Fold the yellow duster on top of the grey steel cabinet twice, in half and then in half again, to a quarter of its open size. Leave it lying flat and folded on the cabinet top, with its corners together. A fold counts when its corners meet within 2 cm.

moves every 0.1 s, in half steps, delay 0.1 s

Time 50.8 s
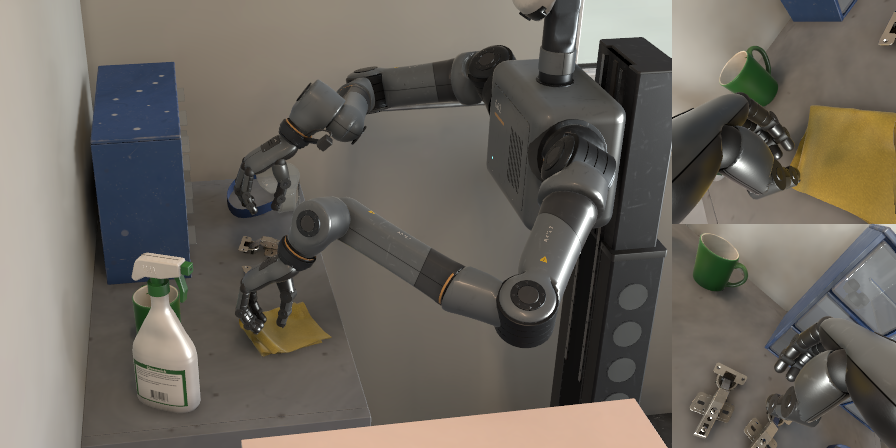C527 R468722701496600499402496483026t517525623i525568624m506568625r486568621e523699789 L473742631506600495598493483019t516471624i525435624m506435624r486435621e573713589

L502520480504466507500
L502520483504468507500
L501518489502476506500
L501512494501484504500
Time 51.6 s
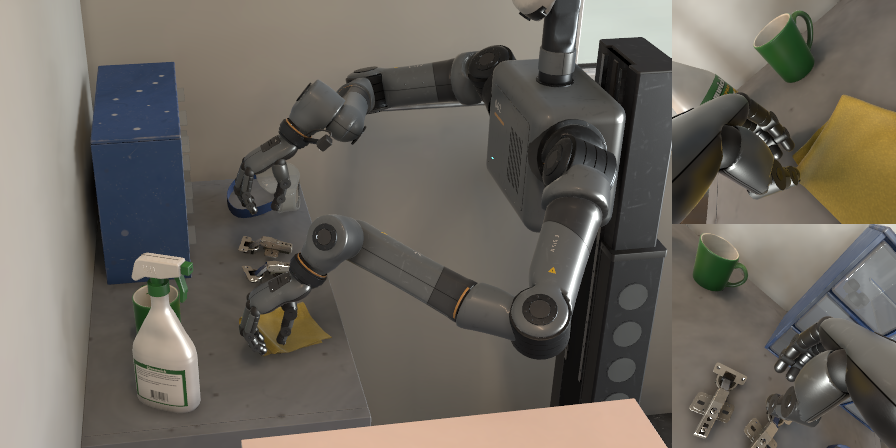C527 R468722701496600499402496483026t517525623i525568624m506568625r486568621e523699789 L473747626498600500599502515019t516471624i525435624m506435624r486435621e578719590

L496520501500510500500
L497524500
L500524500
L501520502
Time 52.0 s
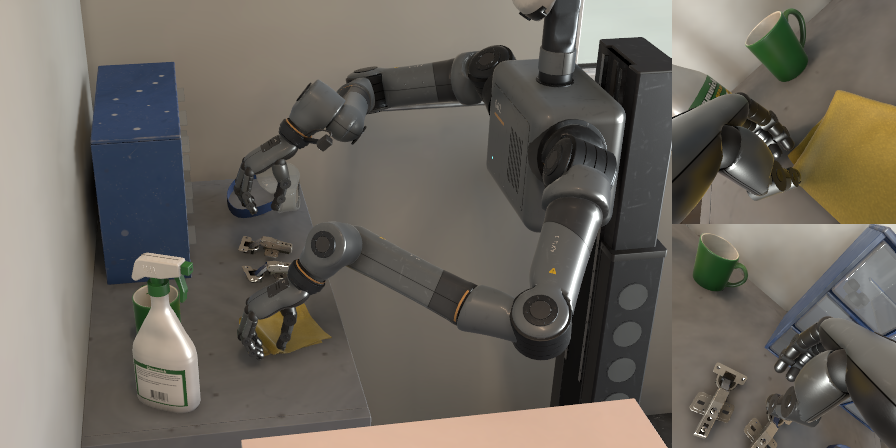C527 R468722701496600499402496483026t517525623i525568624m506568625r486568621e523699789 L473751626498600500599502510022t516472624i525434625m506433624r486434621e579719590

L500514500
L500508500
L500508500500502500500t501499500i500502500m500502500r500501500
L497508497500508500500t501495499m500501500r500505500
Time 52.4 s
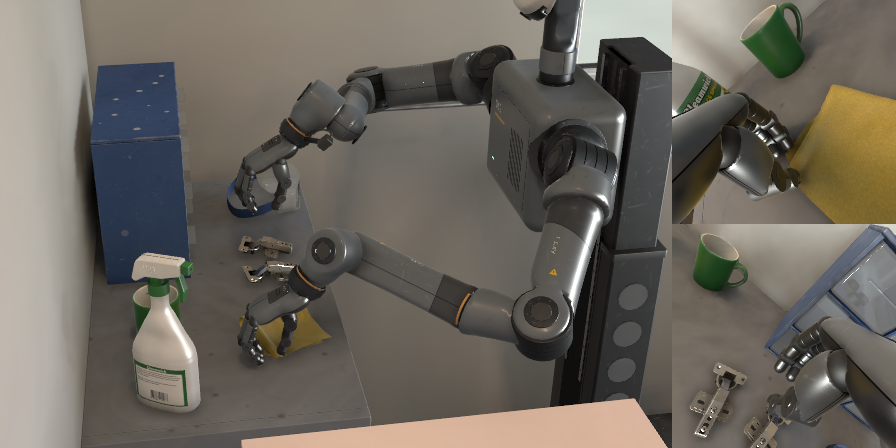C527 R468722701496600499402496483026t517525623i525568624m506568625r486568621e523699789 L473753626498600500599502510022t516472624i525433625m506433624r486433621e579720591

L495506497500516500500t502489497i500505498m500502499
L493506495500522500500t502481494i499509497m500504498r500504500
L492506494500526500500t503476491i499513496m500507498e500482487
L493502495500528500500t503475488i499514495m500508497
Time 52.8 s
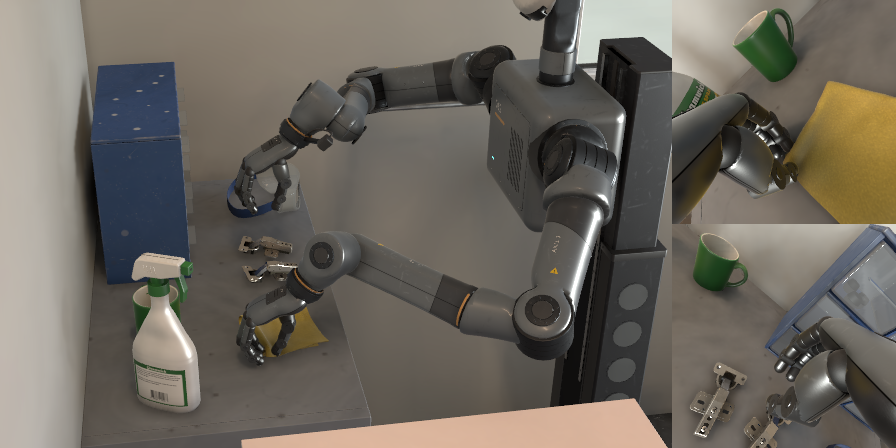C527 R468722701496600499402496483026t517525623i525568624m506568625r486568621e523699789 L472753626498600500600502500008t518462621i525439623m506436623r486438621e580719590

L495500497500528500500t503482491m500506498r500502500
L496500498500518500500t503486494i499511496m500503499
Lt502491497i499509497m500502500r500503500
Lt502495499i499507498m500501501
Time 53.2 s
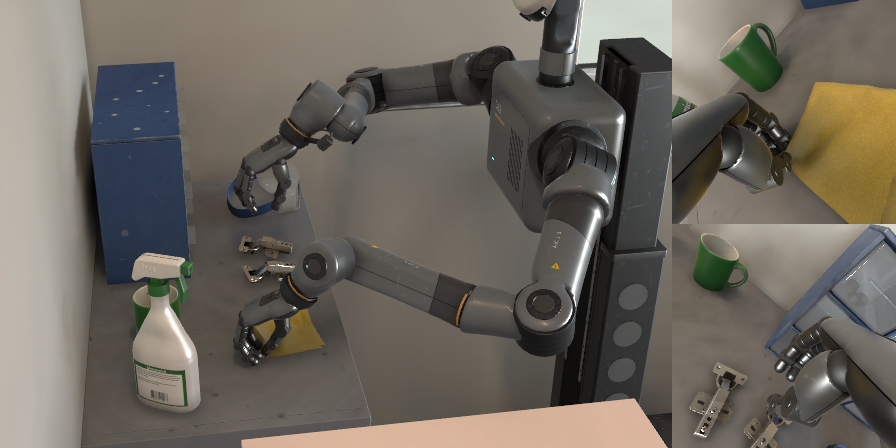C527 R468722701496600499402496483026t517525623i525568624m506568625r486568621e523699789 L471754625498600500598501482000t517453618i525440623m506441622r486440621e579716588

Lt501500501i500506499m500500501r500502500
Lt501504502i500503500m500499501r500502500
L500498500t500506503i500502500
L500494500t500506503i500501500m500499501
L500492500t500505502r500501500
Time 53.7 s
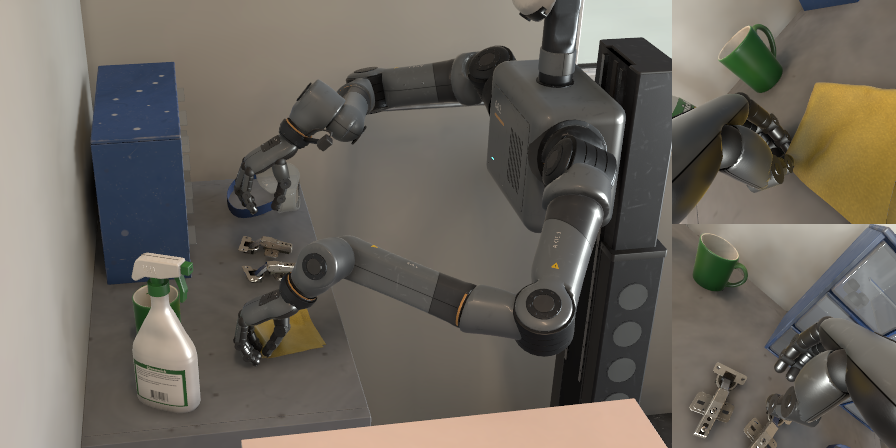C527 R468722701496600499402496483026t517525623i525568624m506568625r486568621e523699789 L471753625498600500598501482000t517457621i525441624m506441623r487443621e579715588

L500490500i500499501
L500492500t500505501i500497501m500497501r500497501
L500494500t500511501i501492501m500493501r499491501
L500494500t500514501i501490500m500491500r499491500
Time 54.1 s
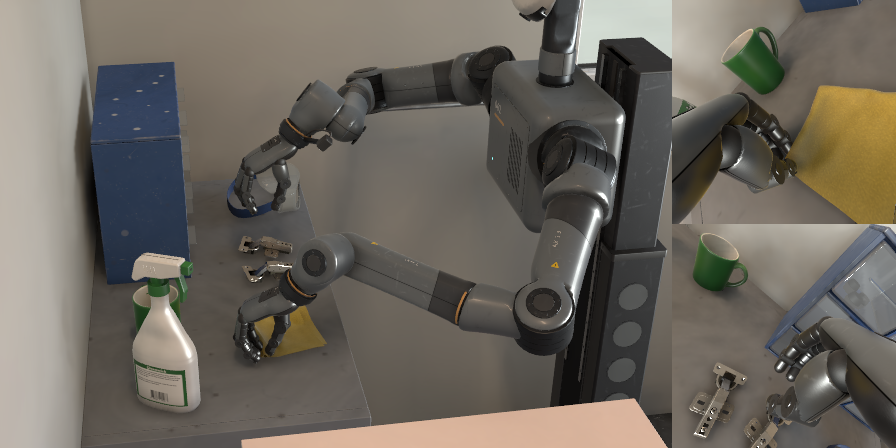C527 R468722701496600500402496483026t517525623i525568624m506568625r486568621e523699789 L471752625498600500598501482006t517462623i525440624m506439624r487443621e579715587

L500494500m500493500r499491499
L501494502t500506500r499493500
L501490502
L503474497r500498500
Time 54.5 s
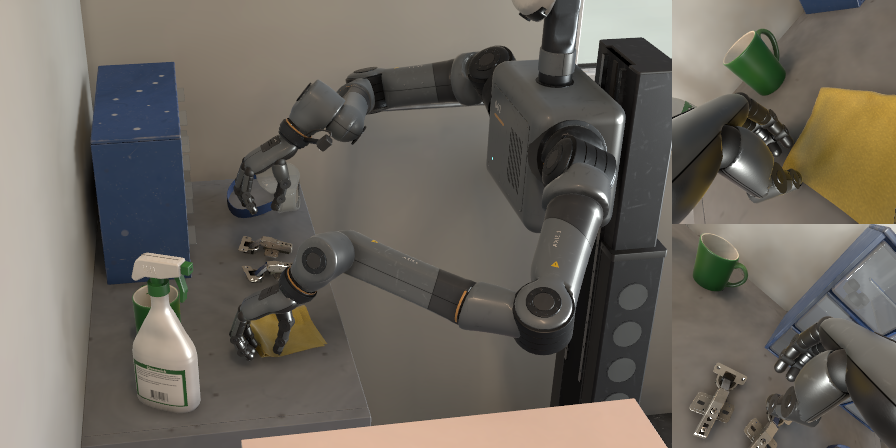C527 R468722701496600499402496483026t517525623i525568624m506568625r486568621e523699789 L471751625498600500598501482028t517475624i526431624m506431625r486432621e579714587

L508458494500502500500
L523440484
L541428474502502499500
L557428463
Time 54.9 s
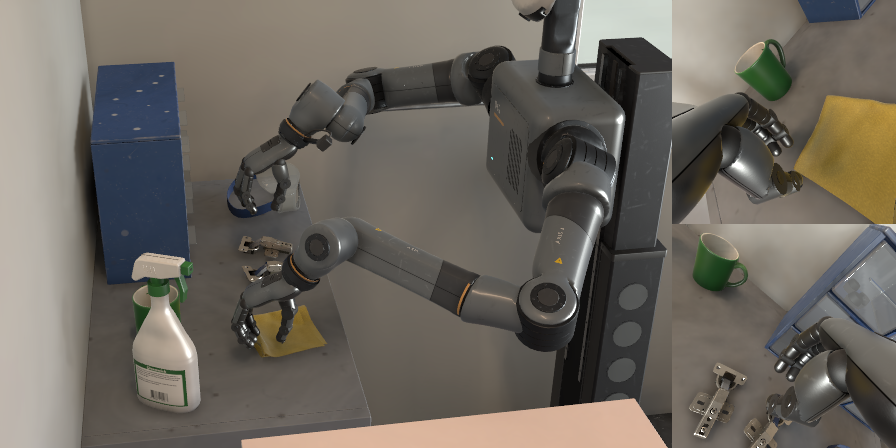C527 R468722701497600499402497483026t517525623i525568624m506568625r486568621e523699789 L473742623498600500598502481029t517476624i526430624m506430625r485430621e580711585

L566436458500502497500
L571448454
L568458454499502498500
L556470464
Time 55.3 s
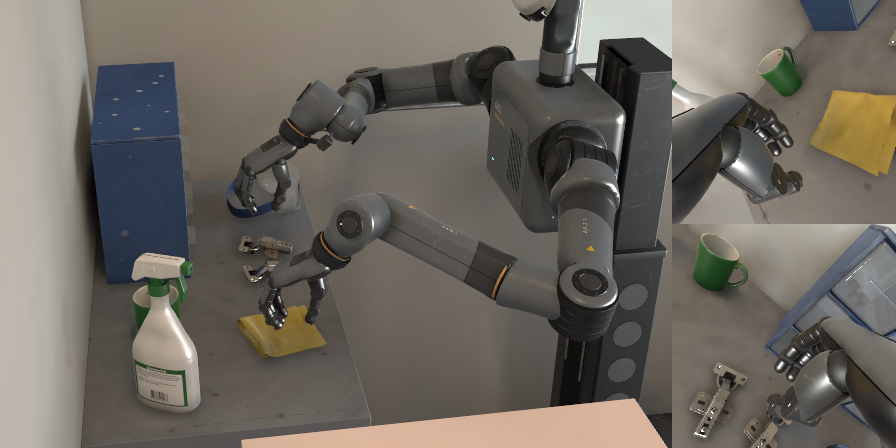C527 R468722701497600499402496483026t517525623i525568624m506568625r486568621e523699789 L486729614499600500598501480029t517476624i526430624m506430625r485430621e593701578

L539482475e539476494
L518492487e520484496
hold
hold
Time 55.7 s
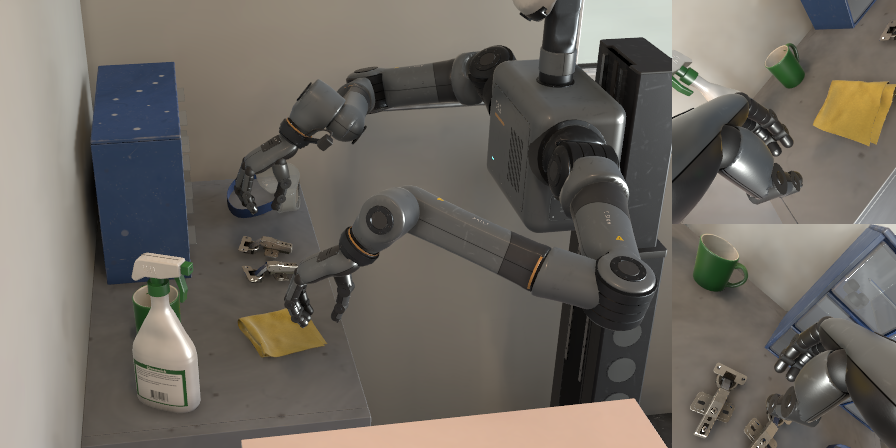C527 R468722701496600499402496483026t517525623i525568624m506568625r486568621e523699789 L495724609499600500598501479029t517476624i526430624m506430625r485430621e602696576

L502500499
hold
hold
L500500500
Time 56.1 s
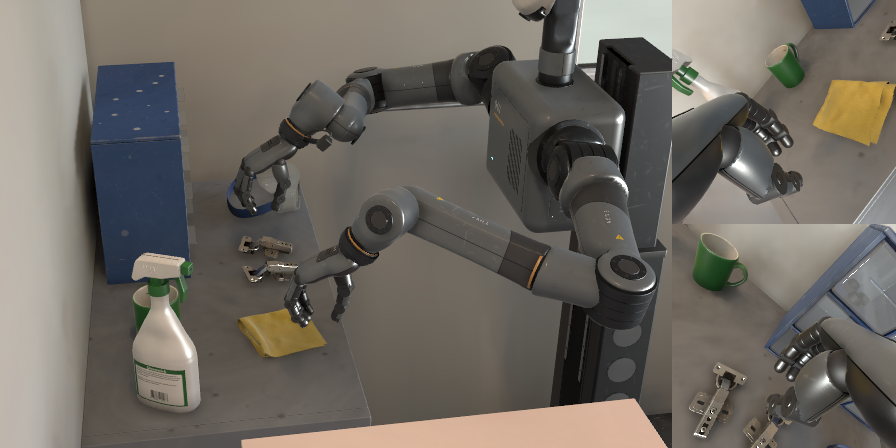C527 R468722701496600500402496483026t517525623i525568624m506568625r486568621e523699789 L495724608500600500598500480029t517476624i526430624m506430625r485430621e603696576

hold
hold
hold
hold
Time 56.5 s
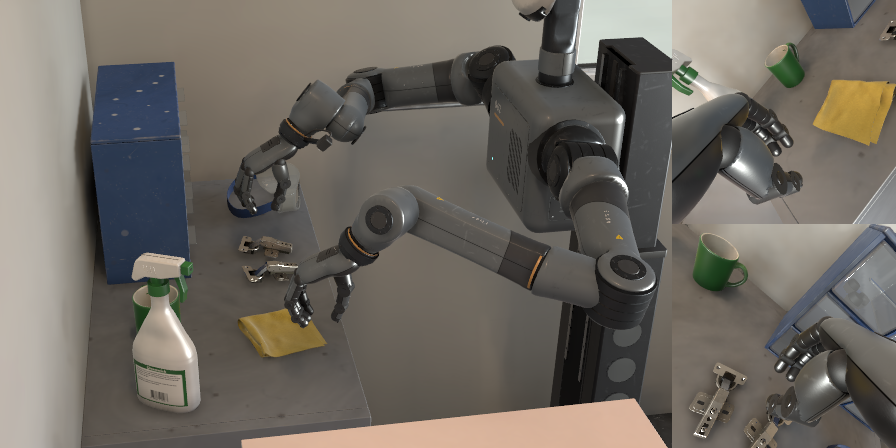C527 R468722701496600500402496483026t517525623i525568624m506568625r486568621e523699789 L495724608500600500598500480029t517476624i526430624m506430625r485430621e602696576

hold
hold
hold
hold
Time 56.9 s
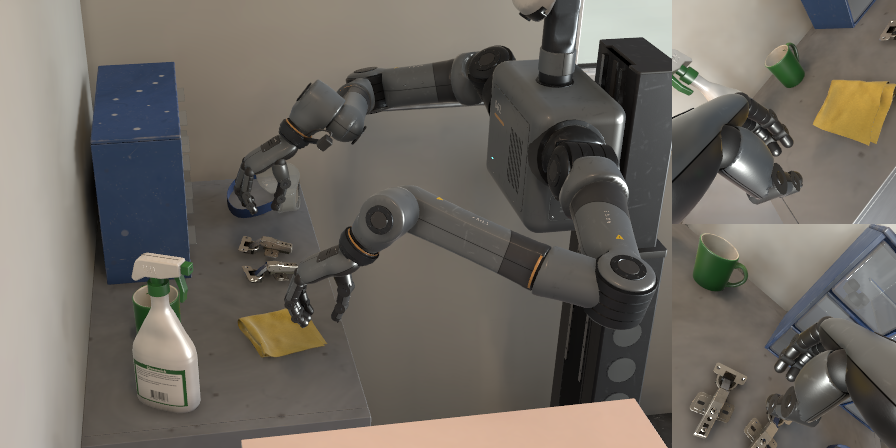C527 R468722701496600499402496483026t517525623i525568624m506568625r486568621e523699789 L495724608500600500598500480029t517476624i526430624m506430625r485430621e602696576

hold
hold
hold
hold
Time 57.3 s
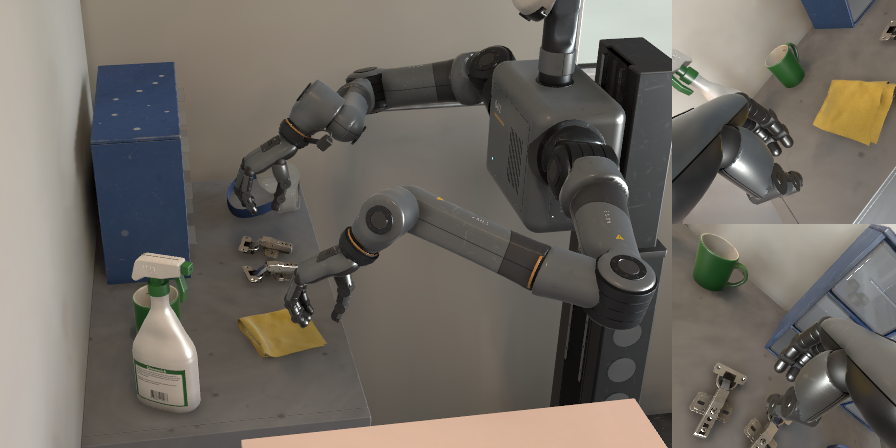C527 R468722701496600499402496483026t517525623i525568624m506568625r486568621e523699789 L495724608500600500598500480029t517476624i526430624m506430625r485430621e602696576

done
